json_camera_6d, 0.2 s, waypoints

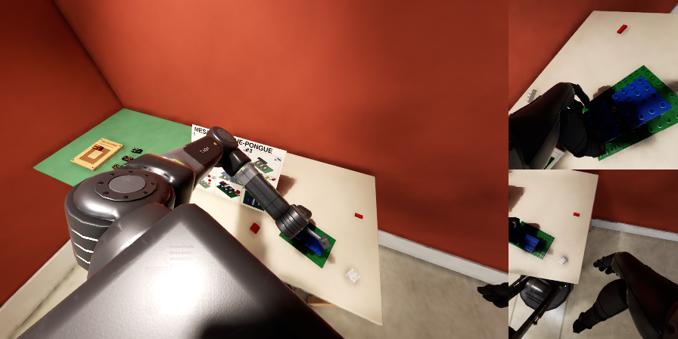R 472 273 311, -59 67 45, 47 -18 87, 96, tips 15 -12 123, 21 106 124, 4 106 125, -13 107 122, -28 104 102. L 174 226 668, -3 68 73, -62 56 -54, 24, tips 16 -19 107, 17 -73 108, 6 -45 63, -10 -43 56, -22 -42 51. Base. Head 40 52. Camera 722, 0 -62 -79
{"right": {"position": [0.472, 0.273, 0.311], "rotation": [-0.660, -0.723, 0.206, 0.465, -0.178, 0.867], "gripper": 0.096, "thumb": [0.015, -0.012, 0.123], "index": [0.021, 0.106, 0.124], "middle": [0.004, 0.106, 0.125], "ring": [-0.013, 0.107, 0.122], "little": [-0.028, 0.104, 0.102]}, "left": {"position": [0.174, 0.226, 0.668], "rotation": [0.781, 0.474, -0.406, -0.623, 0.561, -0.545], "gripper": 0.024, "thumb": [0.016, -0.019, 0.107], "index": [0.017, -0.073, 0.108], "middle": [0.006, -0.045, 0.063], "ring": [-0.010, -0.043, 0.056], "little": [-0.022, -0.042, 0.051]}, "base": [0.000, 0.000, 0.000], "head": [0.697, 0.908]}

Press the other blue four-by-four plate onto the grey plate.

{"right": {"position": [0.472, 0.273, 0.311], "rotation": [-0.660, -0.722, 0.206, 0.465, -0.177, 0.867], "gripper": 0.096, "thumb": [0.015, -0.012, 0.123], "index": [0.021, 0.106, 0.124], "middle": [0.004, 0.106, 0.125], "ring": [-0.013, 0.107, 0.122], "little": [-0.028, 0.104, 0.102]}, "left": {"position": [0.174, 0.226, 0.668], "rotation": [0.782, 0.474, -0.405, -0.622, 0.562, -0.545], "gripper": 0.028, "thumb": [0.015, -0.017, 0.107], "index": [0.017, -0.075, 0.108], "middle": [0.006, -0.045, 0.063], "ring": [-0.010, -0.043, 0.056], "little": [-0.022, -0.042, 0.051]}, "base": [0.000, 0.000, 0.000], "head": [0.696, 0.908]}
